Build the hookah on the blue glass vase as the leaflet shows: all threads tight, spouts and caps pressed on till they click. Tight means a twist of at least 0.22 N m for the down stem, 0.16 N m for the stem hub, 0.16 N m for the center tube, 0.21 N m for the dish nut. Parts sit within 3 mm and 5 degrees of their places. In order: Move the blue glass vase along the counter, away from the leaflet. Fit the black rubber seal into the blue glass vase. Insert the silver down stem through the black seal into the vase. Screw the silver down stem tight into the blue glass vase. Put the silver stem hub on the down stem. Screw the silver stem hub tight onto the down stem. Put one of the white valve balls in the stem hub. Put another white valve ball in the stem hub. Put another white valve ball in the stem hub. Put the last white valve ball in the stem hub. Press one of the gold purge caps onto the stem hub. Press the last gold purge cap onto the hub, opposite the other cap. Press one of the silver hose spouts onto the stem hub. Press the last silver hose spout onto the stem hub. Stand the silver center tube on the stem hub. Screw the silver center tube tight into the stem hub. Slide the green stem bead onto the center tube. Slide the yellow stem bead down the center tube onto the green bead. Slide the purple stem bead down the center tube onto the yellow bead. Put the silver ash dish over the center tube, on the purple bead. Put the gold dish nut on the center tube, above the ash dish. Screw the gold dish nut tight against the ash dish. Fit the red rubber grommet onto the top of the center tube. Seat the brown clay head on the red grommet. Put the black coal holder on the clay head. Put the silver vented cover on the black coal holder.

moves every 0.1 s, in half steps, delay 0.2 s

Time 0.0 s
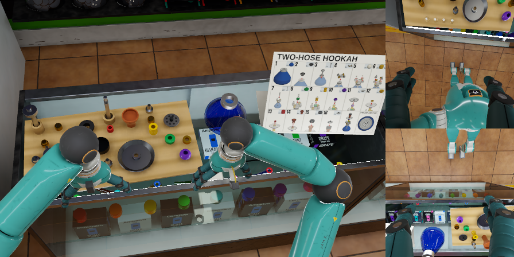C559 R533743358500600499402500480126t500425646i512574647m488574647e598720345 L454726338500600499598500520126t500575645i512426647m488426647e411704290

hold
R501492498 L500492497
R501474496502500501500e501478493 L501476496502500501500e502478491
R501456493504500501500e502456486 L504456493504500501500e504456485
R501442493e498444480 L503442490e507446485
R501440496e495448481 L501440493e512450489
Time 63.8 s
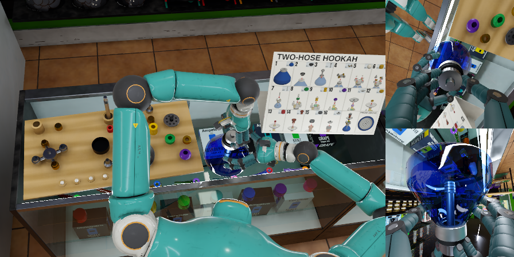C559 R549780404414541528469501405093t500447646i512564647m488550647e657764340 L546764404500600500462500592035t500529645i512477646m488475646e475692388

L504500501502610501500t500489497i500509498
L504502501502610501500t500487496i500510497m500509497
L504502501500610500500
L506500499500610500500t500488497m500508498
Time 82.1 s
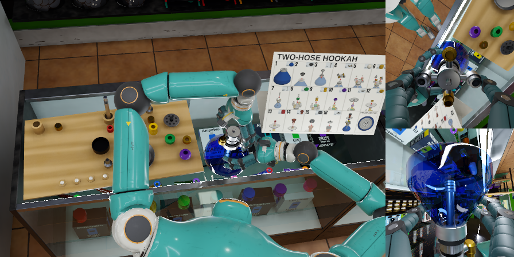C559 R549780404413541528469501405092t500447646i512563647m488550647e657764340 L546757405500600500446500584108t500563647i512439648m488438648e473710398

L501498498500608500500
L501498498500610500500
L501498498501610498500e500500500
L501498498501608498500e497490497
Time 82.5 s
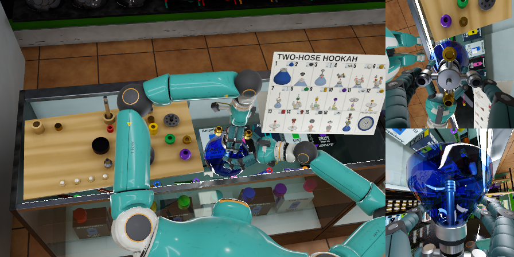C559 R549780404413541528469501405092t500447646i512563647m488550647e657764340 L546757405500600500524500597108t500563647i512439648m488438648e474715399

L500498497502608501500
L500498497502608501500e500506503
L500498497500610500500e497494497
L498498499500610500500
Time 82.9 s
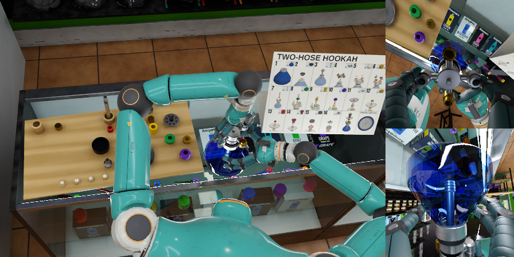C559 R549780404413541528469501405092t500447646i512563647m488550647e657764340 L546757405500600500587500549108t500563647i512439648m488438648e474715399

L498498499500608500500e497502500
L498498499500608500500e496494499
L498498499500608500500
L498498499500608500500e499508502
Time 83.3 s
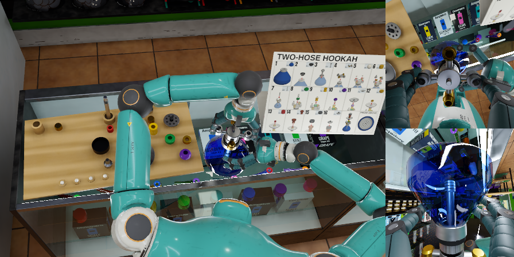C559 R549780404413541528469501405092t500447646i512563647m488550647e657764340 L546757404500600500595500470108t500563647i512439648m488438648e474715399

L498498499500608500500e497494497
L498498499500608500500
L497498500500608500500e500506503
L499498502502610501500e500492497
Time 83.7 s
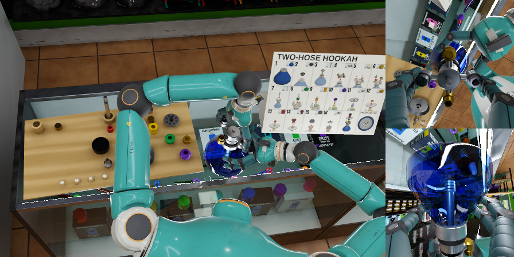C559 R549780404413541528469501405092t500447646i512563647m488550647e657764340 L546757404500600500544500410108t500563647i512439648m488438648e473715399

L499498502502610501500e498490496
L499498502500608500500
L499498502500608500500
L500500500502608501500t500482502i500515502m500516502
